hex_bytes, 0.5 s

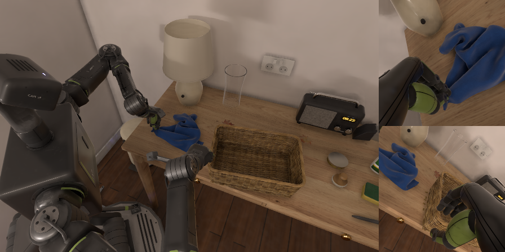R 7 671 437, 7 99 15, 39 -16 91, 34, tips 15 22 124, 21 71 125, 4 71 125, -13 72 121, -28 74 109. L -171 767 708, -3 100 -9, -38 -9 -92, 0, tips 14 -41 123, 21 -45 124, 2 -49 126, -13 -47 121, -28 -49 109. Camera 863, -2 73 68, 100 3 0

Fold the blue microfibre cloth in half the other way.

805805800800800800A4E8008008008008008008008008008008008008008008005917284EA6E380D845FFF800800800800800800800800800800800800800800800
